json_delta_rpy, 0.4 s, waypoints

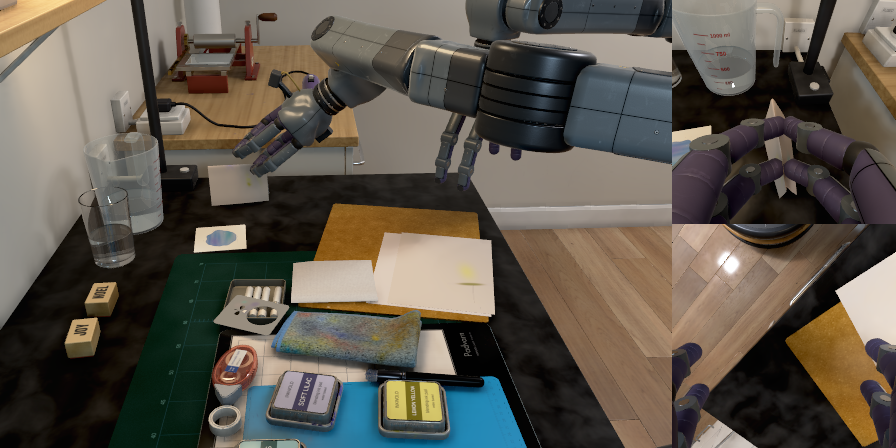R 613 67 851, 0 0 -100, 0 100 0, 151, tips 22 -87 176, 22 87 176, -22 87 176, -22 -87 176. L 948 303 841, 67 40 -63, 57 -82 8, 0, tips 22 6 176, 22 -6 176, -22 -8 174, -22 9 173. Camera 113 980 1267, 60 -65 -47, -74 -68 0

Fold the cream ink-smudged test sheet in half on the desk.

{"right": {"position": {"x": -0.1, "y": 0.1, "z": 0.1}}, "left": {"position": {"x": -16.3, "y": 9.0, "z": 2.5}, "rotation": {"roll": -11.4, "pitch": -10.5, "yaw": -3.1}, "thumb": {"thumb_x": 0.0, "thumb_y": -30.9, "thumb_z": -19.4}, "index": {"index_x": 0.0, "index_y": 44.4, "index_z": -31.3}, "middle": {"middle_x": 0.0, "middle_y": 35.7, "middle_z": -23.6}, "ring": {"ring_x": 0.0, "ring_y": -35.4, "ring_z": -22.6}}}
